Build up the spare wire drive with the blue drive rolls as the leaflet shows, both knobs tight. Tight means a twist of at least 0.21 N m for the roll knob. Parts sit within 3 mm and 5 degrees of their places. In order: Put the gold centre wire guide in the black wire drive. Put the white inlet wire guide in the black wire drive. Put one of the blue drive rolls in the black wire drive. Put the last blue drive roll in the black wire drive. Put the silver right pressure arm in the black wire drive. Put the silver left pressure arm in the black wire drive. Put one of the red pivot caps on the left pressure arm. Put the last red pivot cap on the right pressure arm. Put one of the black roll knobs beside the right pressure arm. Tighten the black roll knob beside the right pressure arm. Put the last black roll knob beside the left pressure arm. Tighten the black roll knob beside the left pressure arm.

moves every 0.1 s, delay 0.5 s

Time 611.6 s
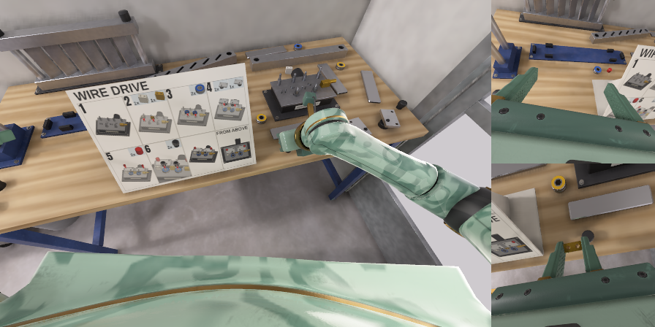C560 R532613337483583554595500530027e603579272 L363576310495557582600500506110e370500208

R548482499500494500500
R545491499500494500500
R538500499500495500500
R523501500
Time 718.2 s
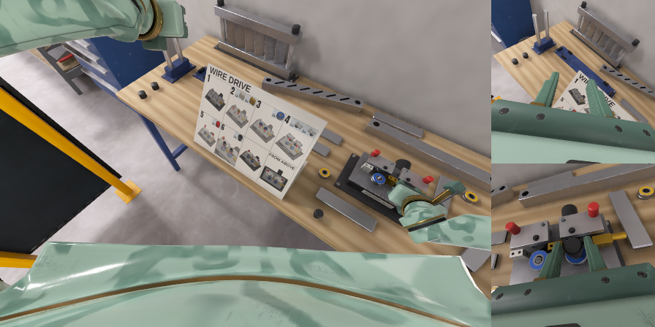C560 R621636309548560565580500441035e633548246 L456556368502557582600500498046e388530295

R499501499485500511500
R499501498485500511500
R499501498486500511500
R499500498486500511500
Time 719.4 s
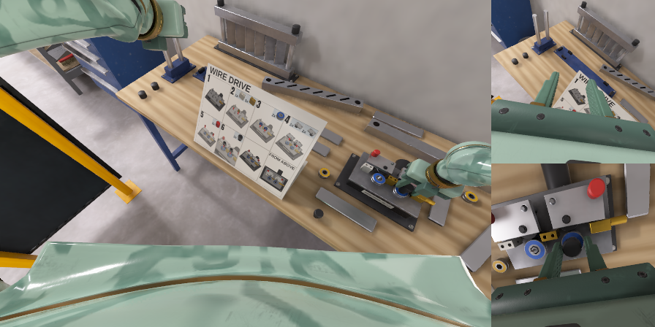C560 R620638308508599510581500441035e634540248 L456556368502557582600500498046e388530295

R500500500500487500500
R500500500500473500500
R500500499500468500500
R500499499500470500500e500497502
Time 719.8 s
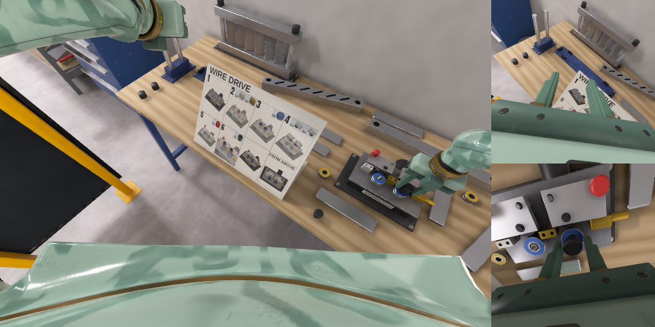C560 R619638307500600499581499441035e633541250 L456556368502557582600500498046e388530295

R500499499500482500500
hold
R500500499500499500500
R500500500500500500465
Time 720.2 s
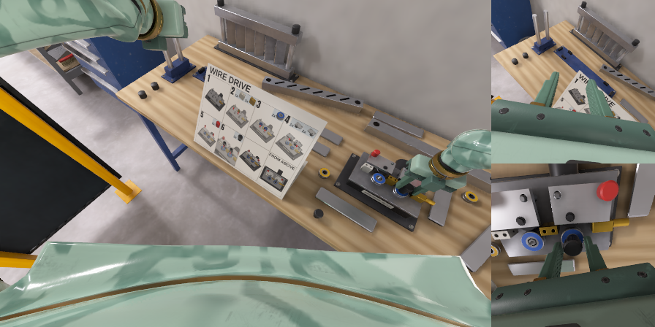C560 R619638307500600500593499464035e633541250 L456556368502557582600500498046e388530295

hold
hold
hold
R500500500500504500500
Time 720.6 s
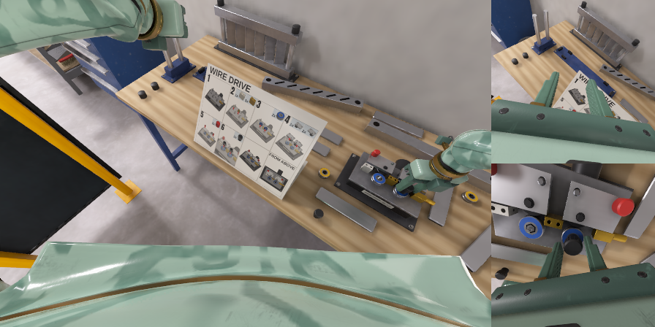C560 R619638307500600500599499485035e633540251 L456556368502557582600500498046e388530295

R500500500500522500500
R500501500500542500500
R500501500501551500500
R500501500501552500500
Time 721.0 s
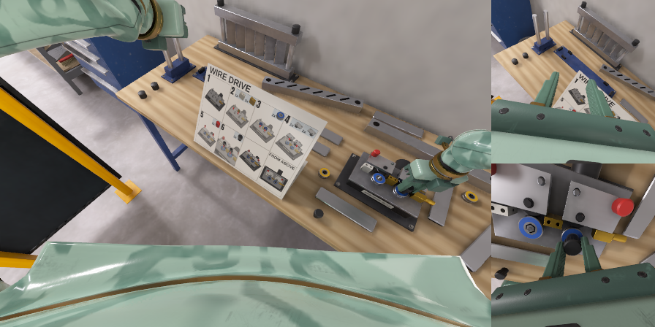C560 R619638307501600500599499485026e633540251 L456556368502557582600500498046e388530295

R500501500500553500500
R501501499500553500500
R501501499501552500500
R501501499500552500500
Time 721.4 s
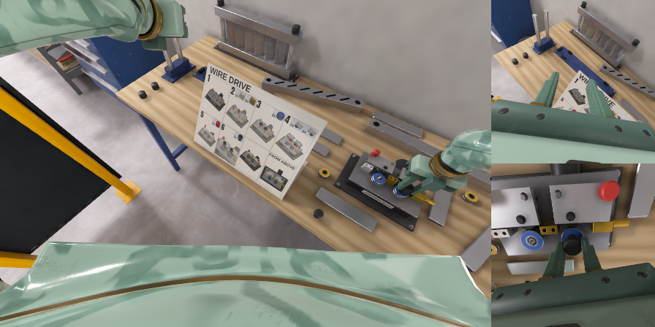C560 R619638307500600500578500438026e633541251 L456556368502557582600500498046e388530295

R501501498500552500500e500497501
R501501498500553500500
R501500498500553500500
R501500497500553499500
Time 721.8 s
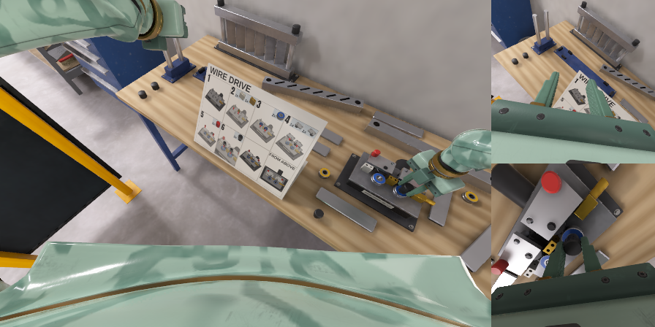C560 R619638308500600500510500400026e633541251 L456556368502557582600500498046e388530295

R501500497500553499500
R501500496500553500500
R500500496500552500500
R500500496500552499500e500497502
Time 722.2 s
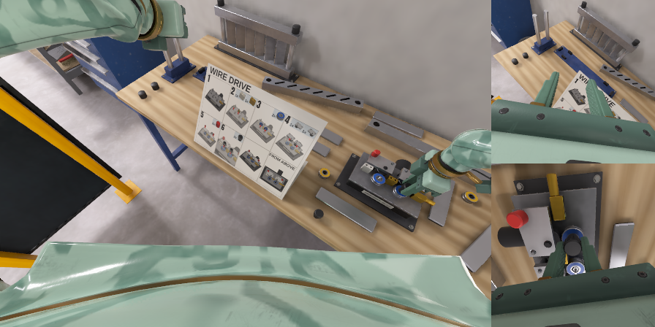C560 R619638308499600500443499418026e633540251 L456556368502557582600500498046e388530295

R499500496500552499500
R499500496500553500500
R499500496500553500500
R498500496499552500500
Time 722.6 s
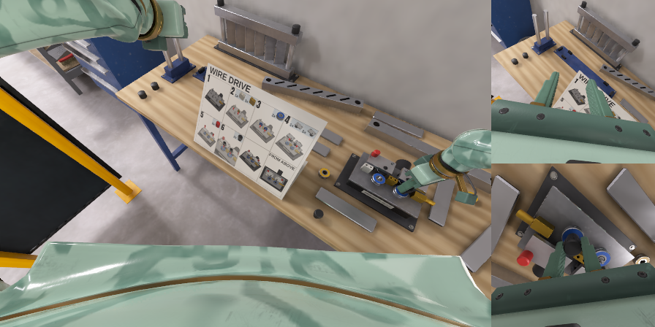C560 R619638308499600500400499494026e633541251 L456556368502557582600500498046e388530295

R498500496500553500500
R498500497500552500500
R497500497500552501500
R497500497500552501500
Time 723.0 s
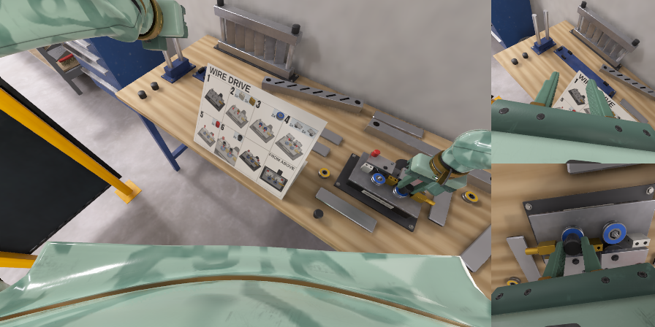C560 R620638308500600501426499567026e633540251 L456556368502557582600500498046e388530295

R497500498500552501500e500497501
R497500498500549501500
R497500499500531501500
hold
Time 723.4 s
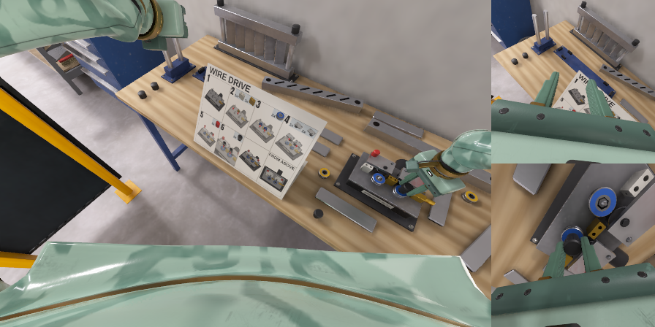C560 R620638308501600501496499600026e633540251 L456556368502557582600500498046e388530295

hold
hold
R498500499501500500510
R498500499501500500509
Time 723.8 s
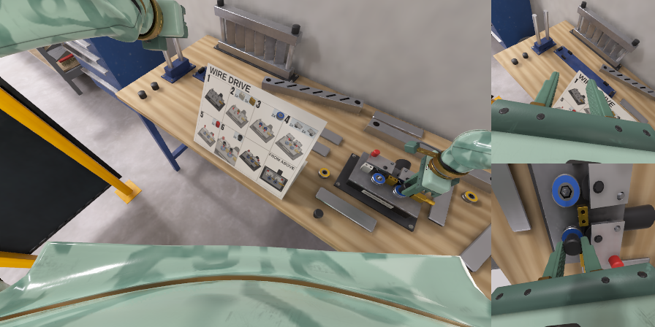C560 R620638308501600500559500581026e633540252 L456556368502557582600500498046e388530295

hold
hold
R500500500500488500500
R500499500500466500500
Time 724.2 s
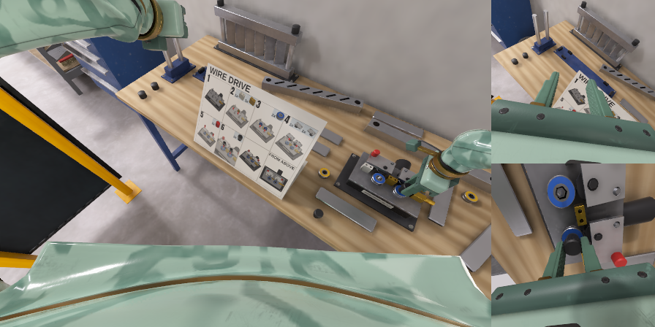C560 R620638307501600500560500580037e633540252 L456556368502557582600500498046e388530295

R500499500500452500500
R500500499499448500500
R500500500499447500500
R499500500500447500500
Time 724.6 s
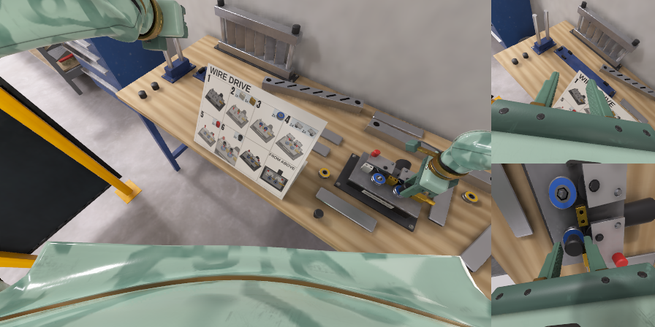C560 R619638307501600500554499584035e633540251 L456556368502557582600500498046e388530295

R499499500500448501500e500498501
R500499499500447500500
R500499500500447500500
R500500499499448500500
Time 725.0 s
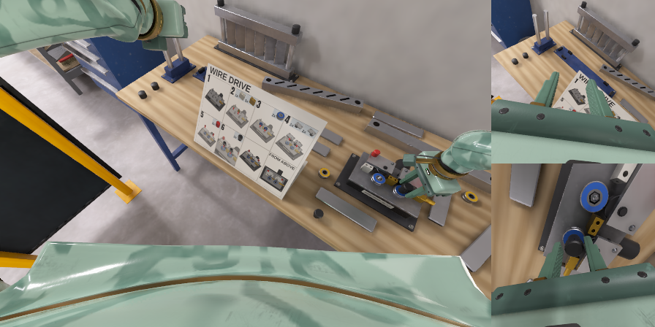C560 R619638307500600500481500598035e633540251 L456556368502557582600500498046e388530295

R500500500499448500500
R500499500500448500500
R500499499500447500500
R500500499500447500500e500498501
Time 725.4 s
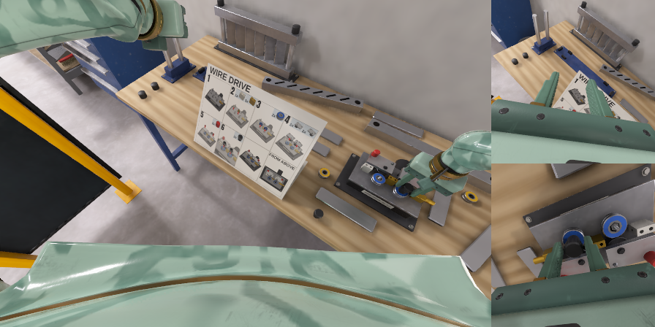C560 R619638307500600501416500554035e633540251 L456556368502557582600500498046e388530295

R500500500500447500500
R500499500500448500500
R500500499500448500500
R500500500500448500500
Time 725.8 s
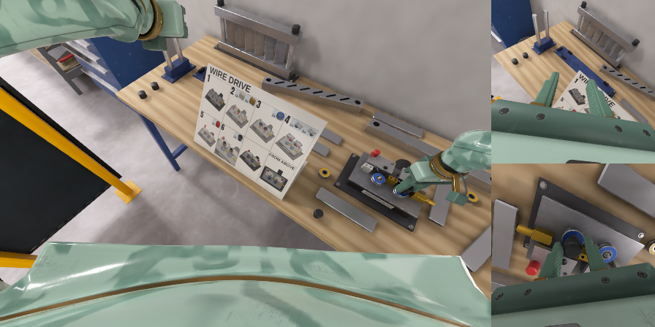C560 R619638307500600500402500478035e633541251 L456556368502557582600500498046e388530295

R500500500500447500500
R500499500500447500500
R500499499500448500500
R499500499500448500500e500498501
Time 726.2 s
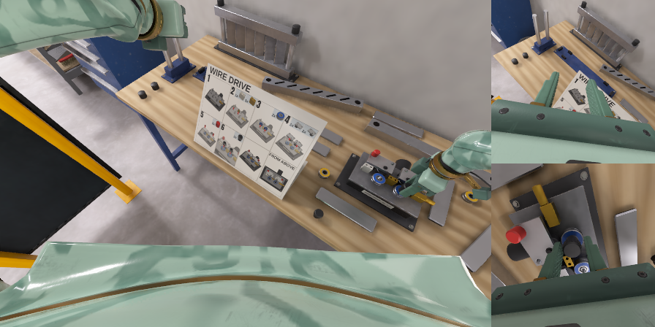C560 R619638307499600500448500415035e633540251 L456556368502557582600500498046e388530295

R500500500500448500500
R500499500500447500500
R500500499500447500500
R500500500500448500500
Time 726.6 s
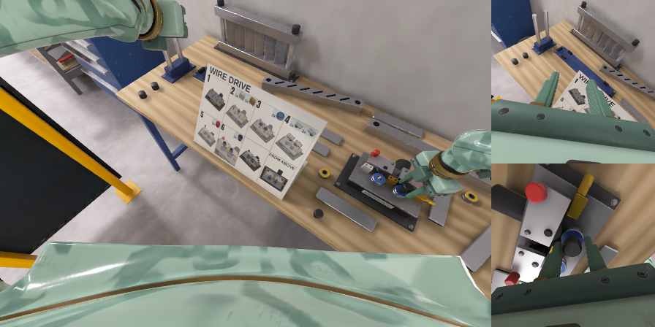C560 R619638307500600500525500403035e633541250 L456556368502557582600500498046e388530295

R500499500500460500500
R500499500500480500500
hold
hold
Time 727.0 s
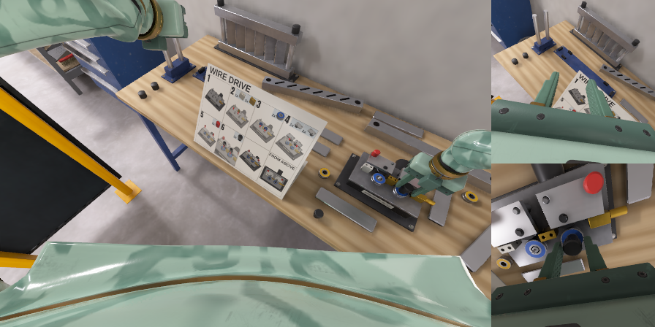C560 R619638307500600499587500451035e633541251 L456556368502557582600500498046e388530295

R500500499500501500465
hold
hold
hold
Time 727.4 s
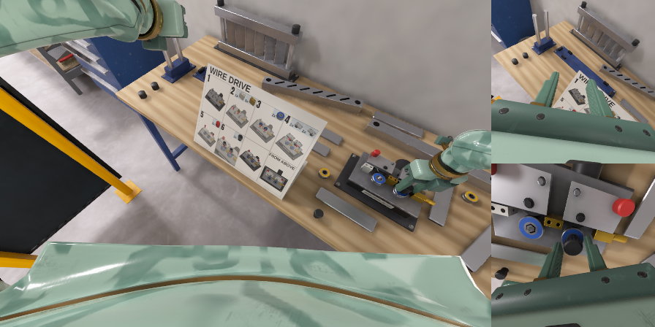C560 R619638307500600499599500486035e633541250 L456556368502557582600500498046e388530295

R500500500500512500500
R500500500500533500500
R500500500501547500500e500497502
R500500500501552500500
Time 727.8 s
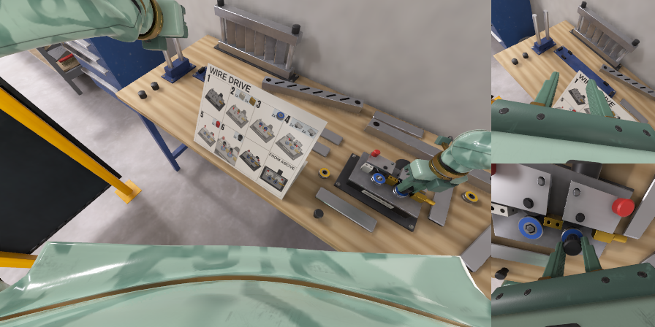C560 R619638307500600499599500485026e633541250 L456556368502557582600500498046e388530295

R500500500500553500500
R501500499500553500500
R501500499500552499500
R501500499500552499500
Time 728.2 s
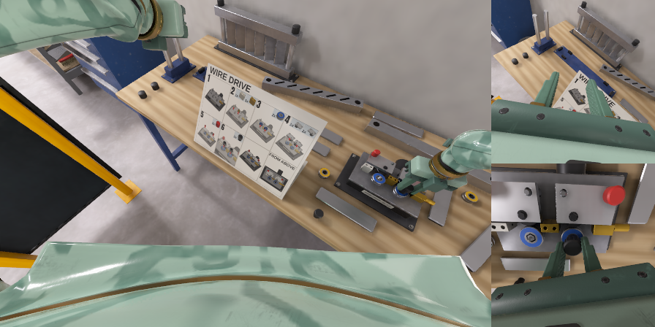C560 R619638307500600500584500446026e633541251 L456556368502557582600500498046e388530295

R501500498500552500500
R501500498500552500500
R501500498500553499500
R501500497500553499500e500497501
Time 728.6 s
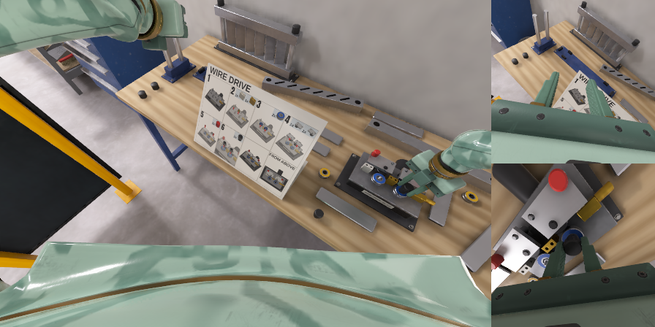C560 R619638307500600500519500402026e633541251 L456556368502557582600500498046e388530295

R501500497500552499500
R500500497500552499500
R500500496500553499500
R500500496500553500500
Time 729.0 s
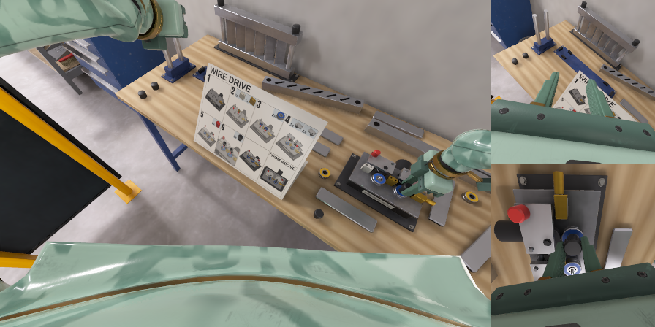C560 R619638308499600500443499418026e633541251 L456556368502557582600500498046e388530295

R500500496500552500500
R499500496500552500500
R499500496500552500500e500498502
R499500496500552500500
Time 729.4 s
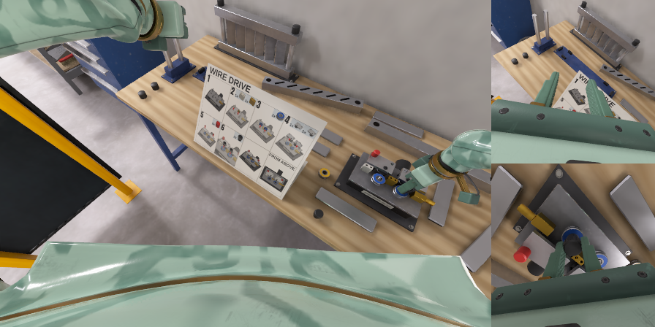C560 R619638308499600500401499484026e633540251 L456556368502557582600500498046e388530295

R498500496500552500500
R498500497500553500500
R498500497500553500500
R498500497500553500500
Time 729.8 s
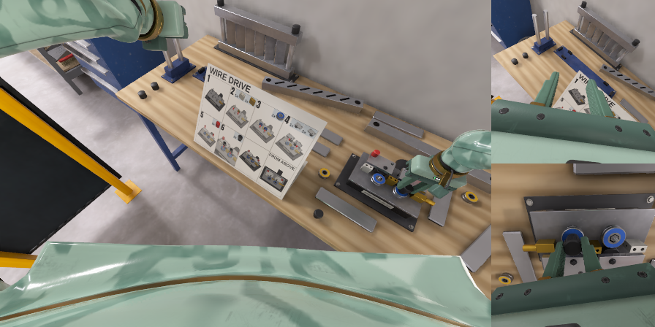C560 R620638308500600501420499559026e633540251 L456556368502557582600500498046e388530295

R498500498500552500500
R497500498500552500500
R498500498500540500500e500497501
R498500499500519500500
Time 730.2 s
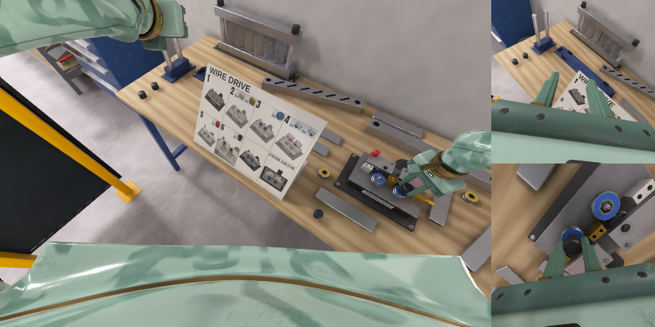C560 R620638308500600501487499599026e633540251 L456556368502557582600500498046e388530295

hold
hold
R498500499500499500510
R498500499500499500509
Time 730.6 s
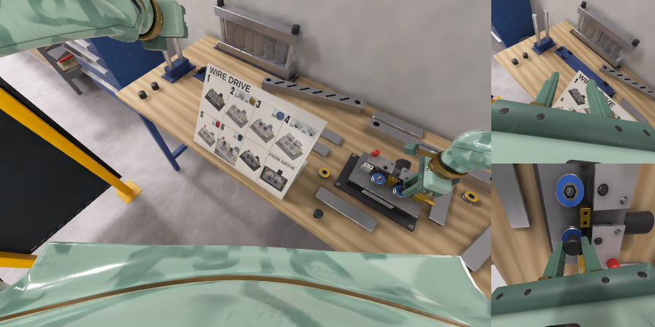C560 R620638308501600500556500583026e633540252 L456556368502557582600500498046e388530295

hold
hold
R500499500500496500500
R500499500500478500500
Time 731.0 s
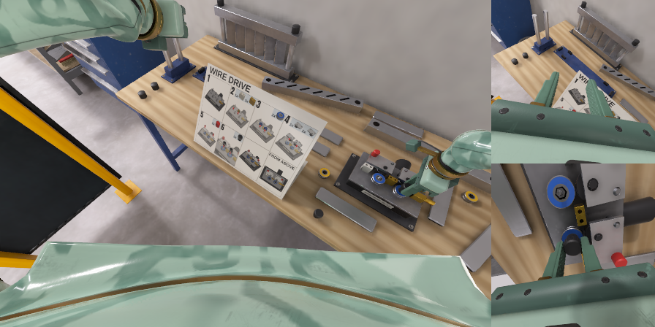C560 R620638307500600500560500580032e633539252 L456556368502557582600500498046e388530295

R500499500500459500500
R500500499500450500500
R500500499500448500500
R500499500500448501500
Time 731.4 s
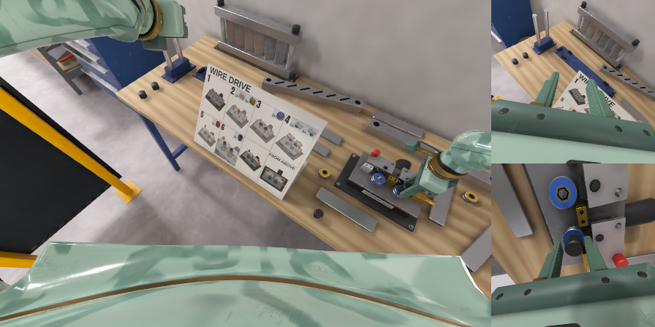C560 R619638307501600500557500582035e633540252 L456556368502557582600500498046e388530295

R500500500499448500500
R500500500500448500500e500498501
R499500500500448500500
R499499500500448500500
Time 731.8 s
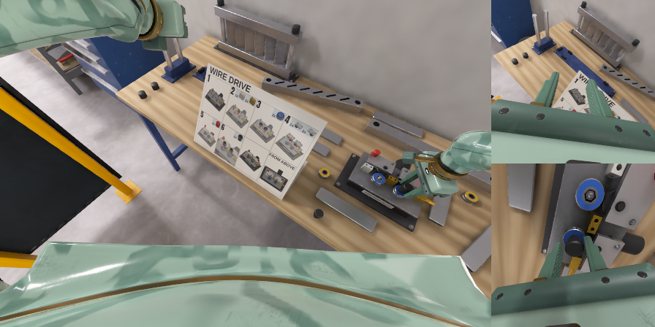C560 R619638307501600501491500600035e633540251 L456556368502557582600500498046e388530295

R500500499499448500500
R500500499500448500500
R500500500500448500500
R500499500500448500500
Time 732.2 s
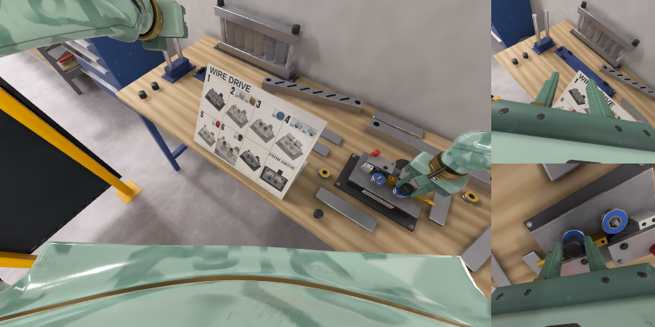C560 R619638307500600501423500564035e633540251 L456556368502557582600500498046e388530295

R500499499500448500500e500498501
R500499499500448500500
R500500500500448500500
R500500499500448500500
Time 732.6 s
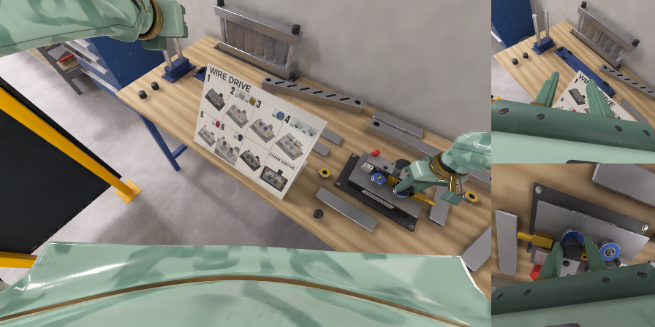C560 R619638307500600500400500490035e633540251 L456556368502557582600500498046e388530295

R500499500500449500500
R500500500500448499500
R500500500500448499500
R499500499500448500500
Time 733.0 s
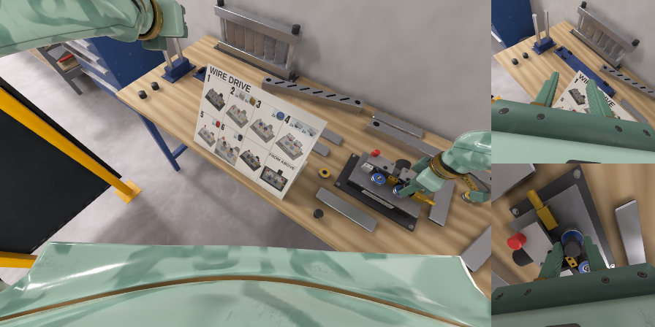C560 R619638307499600500438500422035e633540251 L456556368502557582600500498046e388530295

R500499499500448500500e500498502
R500499500500448500500
R500499501500448500500
R500500499500448500500
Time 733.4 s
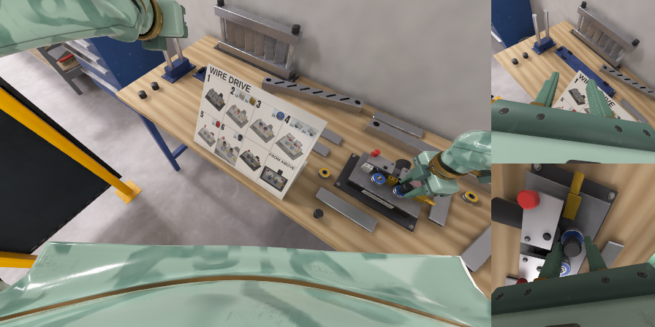C560 R619638307500600500511500401035e633541251 L456556368502557582600500498046e388530295

R500500499500452500500
R500500500500471500500
R500500500500489500500
hold
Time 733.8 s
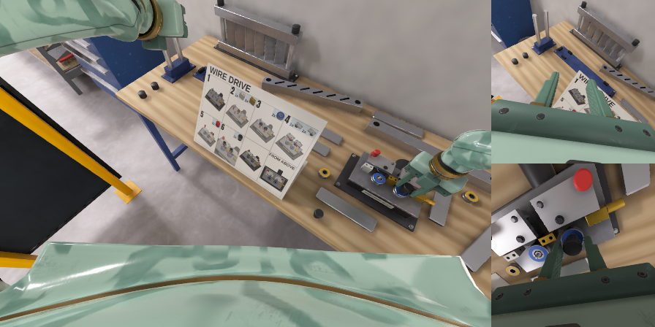C560 R619638307500600500579500438035e633540251 L456556368502557582600500498046e388530295

R500499500500501500465
hold
R500499500500500500500
hold
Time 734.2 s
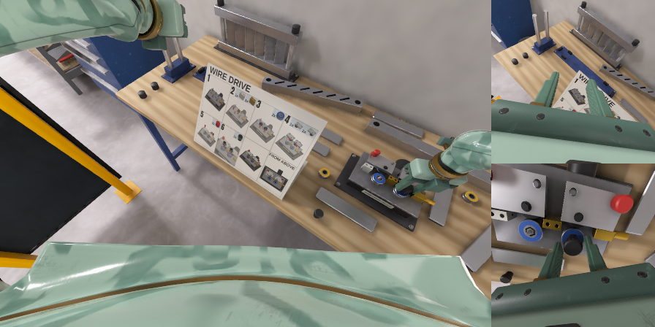C560 R619638307500600500598500481035e633541251 L456556368502557582600500498046e388530295

R500499500500504500500
R500499500500522500500
R500499500500542500500
R500499500500551500500
R500499499500552500500
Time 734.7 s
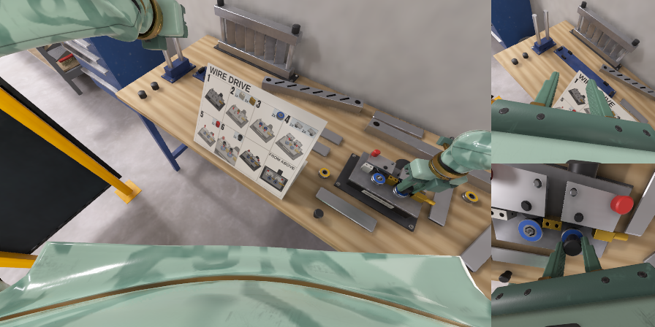C560 R619638307500600500598500480026e633541251 L456556368502557582600500498046e388530295

R500499499500553500500e500497501
R501499499500553500500
R501499499500552500500
R501499499500552499500
